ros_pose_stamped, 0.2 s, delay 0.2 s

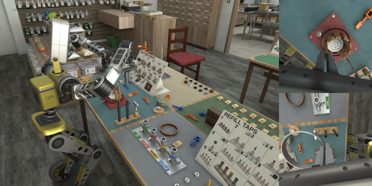R 318 -377 299, 0 0 -100, -100 4 0, 3. L 378 -42 161, 0 0 -100, 44 -90 0, 8. Base. Camera -343 -1265 817, 57 67 -48, 76 -65 0
right_pose: {position: {x: 0.3181, y: -0.3772, z: 0.2989}, orientation: {x: -0.692, y: 0.722, z: 0.000, w: 0.001}}
right_gripper: {position: 0.0028}
left_pose: {position: {x: 0.3783, y: -0.0417, z: 0.1614}, orientation: {x: -0.974, y: -0.228, z: 0.000, w: 0.001}}
left_gripper: {position: 0.0080}
base: {forward: 0.0000, left: 0.0000, turn_left: 0.000}

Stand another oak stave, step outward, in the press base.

right_pose: {position: {x: 0.3180, y: -0.3770, z: 0.2993}, orientation: {x: -0.692, y: 0.722, z: -0.001, w: 0.002}}
right_gripper: {position: 0.0004}
left_pose: {position: {x: 0.3785, y: -0.0422, z: 0.1204}, orientation: {x: -0.974, y: -0.228, z: 0.000, w: 0.001}}
left_gripper: {position: 0.0000}
